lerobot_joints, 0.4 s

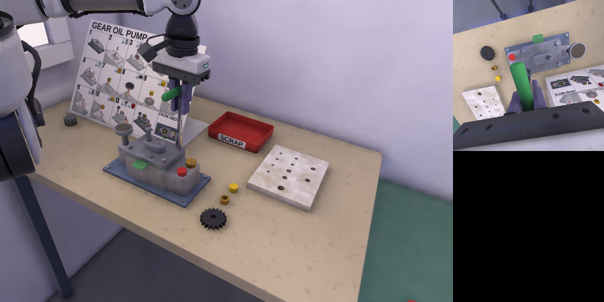R joints -64 97 80 124 77 97 119, 624 17 197, -4 2 -100, -1 100 2, 16. Torso joints 674. Base. Camera 124 -336 517, 74 34 -58, 46 -88 7
{"j1.pos": -64.4, "j2.pos": 96.7, "j3.pos": 79.5, "j4.pos": 123.8, "j5.pos": 77.4, "j6.pos": 97.0, "j7.pos": 119.0, "grip.pos": 14, "t1.pos": 674.3, "forward.pos": 0.0, "left.pos": 0.0, "turn_left.pos": 0.0}

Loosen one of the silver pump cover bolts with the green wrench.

{"j1.pos": -64.5, "j2.pos": 96.9, "j3.pos": 80.0, "j4.pos": 123.8, "j5.pos": 77.3, "j6.pos": 96.5, "j7.pos": 114.7, "grip.pos": 0, "t1.pos": 674.2, "forward.pos": 0.0, "left.pos": 0.0, "turn_left.pos": 0.0}
